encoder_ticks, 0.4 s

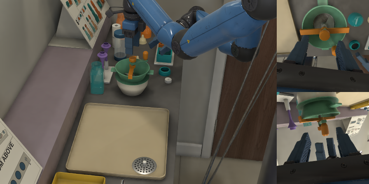R joints 54 -12 107 69 -103 -90, 384 -290 164, 62 69 -37, -74 67 0, 55. L joints -47 40 68 0 -108 -143, 469 -206 203, -1 0 -100, -18 -98 0, 58. Torso joints 806. Base. Camera 225 1248 1034, 12 -81 -58, -99 -16 3
2663,1913,3263,2828,877,1027,55,1511,2502,2820,2050,819,423,58,806,0,0,2048

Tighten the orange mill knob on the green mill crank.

2665,1915,3290,2786,865,1039,94,1528,2475,2868,2051,799,529,94,806,0,0,2048
